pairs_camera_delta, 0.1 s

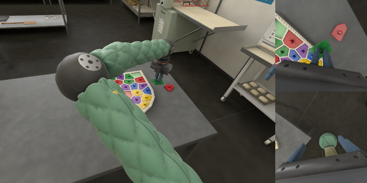R 572 -44 553, -8 72 69, 96 25 -15, 110. L 125 -72 862, -7 72 69, 80 46 -39, 13. Base. Camera 615, 8 -72 -69

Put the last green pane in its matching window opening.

R: position x=+0 y=+0 z=+0 | L: position x=-38 y=-28 z=+23 rotation rx=+0.4 ry=-2.6 rz=-2.4 grip=-4 | base forward=+0 left=+0 turn_left=+0.0
